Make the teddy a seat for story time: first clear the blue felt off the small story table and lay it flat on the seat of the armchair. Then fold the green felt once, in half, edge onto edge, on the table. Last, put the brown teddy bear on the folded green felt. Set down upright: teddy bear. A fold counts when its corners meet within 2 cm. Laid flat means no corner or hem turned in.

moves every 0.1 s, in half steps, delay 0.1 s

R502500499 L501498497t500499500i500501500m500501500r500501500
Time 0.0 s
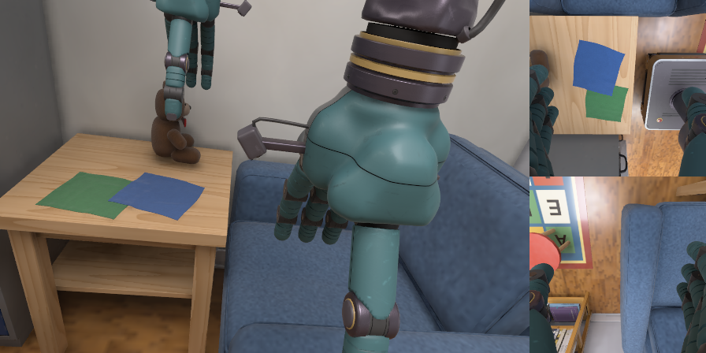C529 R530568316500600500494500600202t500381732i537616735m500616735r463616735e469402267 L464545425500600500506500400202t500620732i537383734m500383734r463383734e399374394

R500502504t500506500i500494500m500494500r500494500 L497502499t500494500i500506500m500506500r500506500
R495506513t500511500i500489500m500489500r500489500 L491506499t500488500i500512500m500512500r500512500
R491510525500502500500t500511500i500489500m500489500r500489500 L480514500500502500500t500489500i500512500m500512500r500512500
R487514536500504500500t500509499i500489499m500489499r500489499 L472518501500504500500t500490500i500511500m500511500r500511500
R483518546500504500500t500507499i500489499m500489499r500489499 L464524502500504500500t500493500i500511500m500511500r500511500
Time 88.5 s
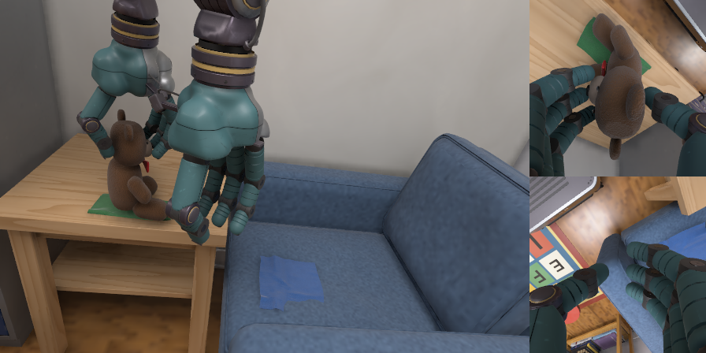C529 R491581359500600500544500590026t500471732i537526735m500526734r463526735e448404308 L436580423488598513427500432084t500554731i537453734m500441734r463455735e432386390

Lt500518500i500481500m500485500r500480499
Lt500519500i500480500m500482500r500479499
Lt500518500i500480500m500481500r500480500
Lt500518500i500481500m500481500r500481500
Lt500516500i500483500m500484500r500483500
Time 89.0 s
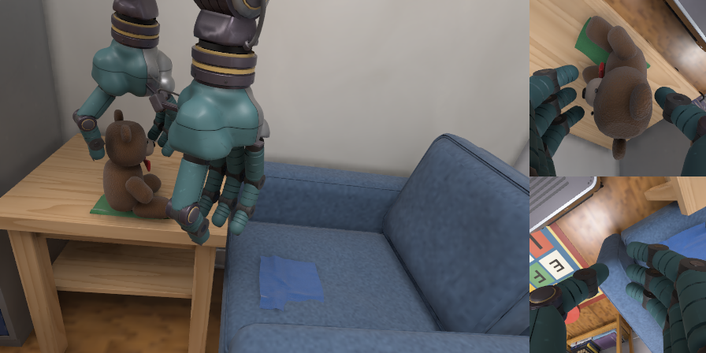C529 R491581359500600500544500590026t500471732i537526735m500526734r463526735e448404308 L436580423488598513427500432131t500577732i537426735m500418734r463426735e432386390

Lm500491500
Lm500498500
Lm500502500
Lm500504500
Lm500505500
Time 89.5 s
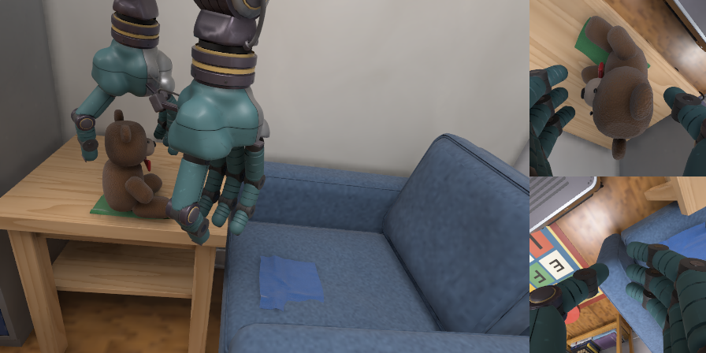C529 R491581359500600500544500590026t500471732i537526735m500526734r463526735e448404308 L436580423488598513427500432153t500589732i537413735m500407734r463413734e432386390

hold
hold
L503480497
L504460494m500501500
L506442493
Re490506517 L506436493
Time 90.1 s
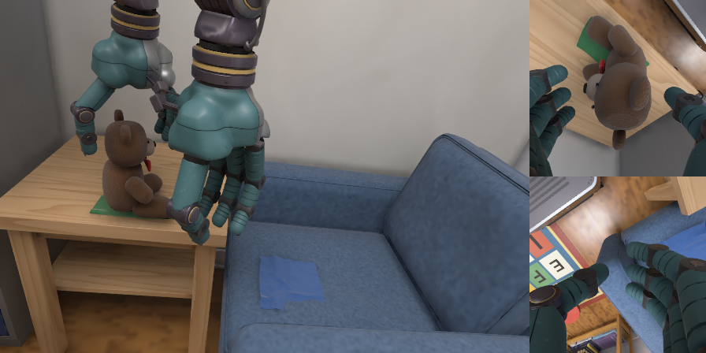C529 R491581359500600500544500590026t500471732i537526735m500526734r463526735e448404308 L436575422488598513427500432150t500590732i537413735m500412734r463413734e427383390

L508432494
L507434495
L506434493
L507432497
L505434511
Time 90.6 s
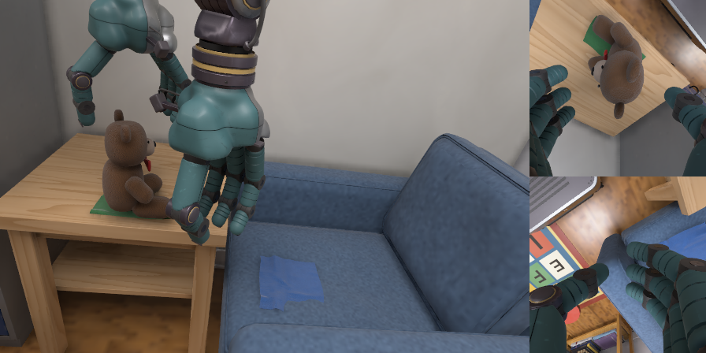C529 R491581359500600500544500590026t500471732i537526735m500526734r463526735e447404309 L437558421489599513427501432150t500590732i537413735m500412734r463413734e404373390

L504440529
L498452555
L496460578
L493466590
L492468593
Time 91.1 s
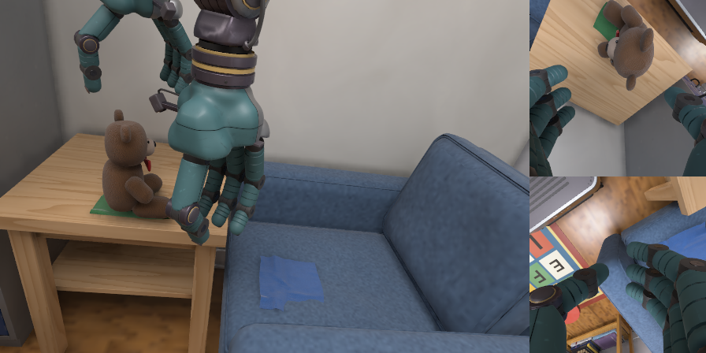C529 R491581359500600500544500590026t500471732i537526735m500526734r463526735e447404309 L437544434489599512427500432150t500590732i537413735m500412734r463413734e388370390

L492470584503500501500
L494472572
L498480555
L499486538
L499494518
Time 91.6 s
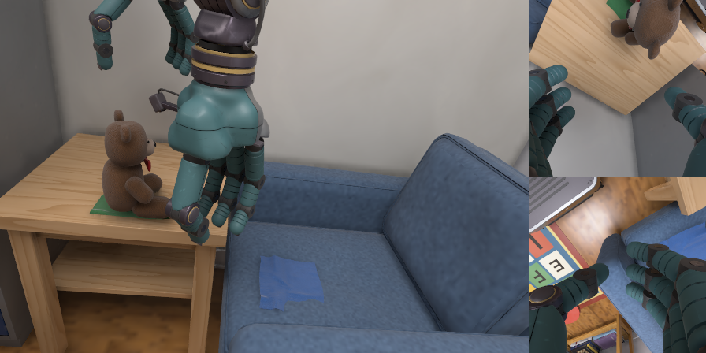C529 R491581359500600500544500590026t500471732i537526735m500526734r463526735e447404308 L434538453488599511427499432150t500590732i537413735m500412734r463413734e387371392

hold
L503498497
hold
hold
hold
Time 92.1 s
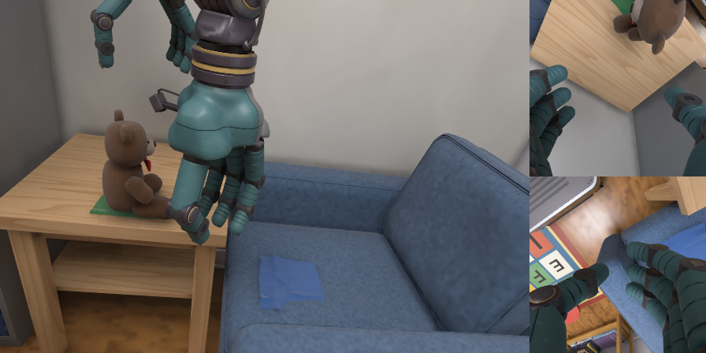C529 R491581359500600500544500590026t500471732i537526735m500526734r463526735e447404308 L434538455488599513427500432150t500590732i537413735m500412734r463413734e388371392

L502498495
hold
hold
hold
hold
hold
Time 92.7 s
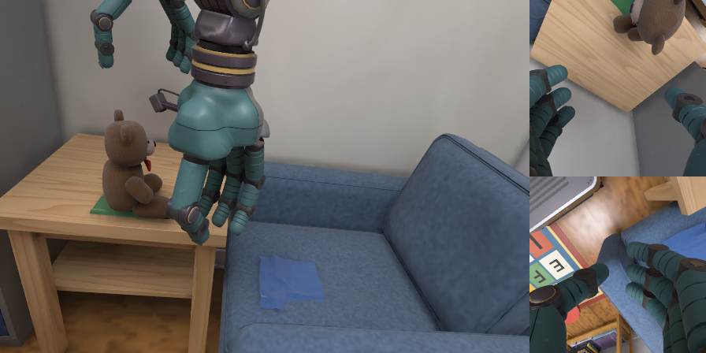C529 R491581359500600500544500590026t500471732i537526735m500526734r463526735e447404308 L434538455488598513427500432150t500590732i537413735m500412734r463413734e387371392

hold
hold
hold
hold
hold
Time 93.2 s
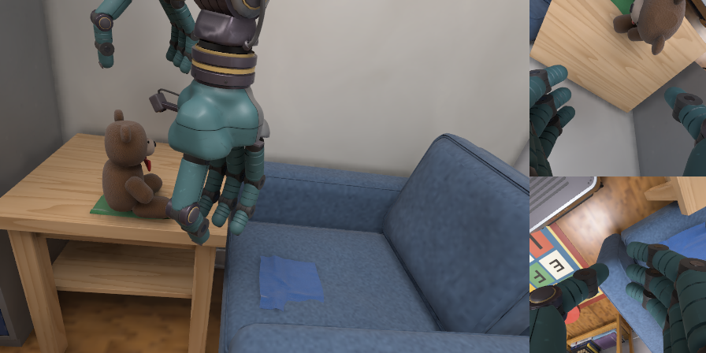C529 R491581359500600500544500590026t500471732i537526735m500526734r463526735e447404308 L434538455488598513427500432150t500590732i537413735m500412734r463413734e387371392

done
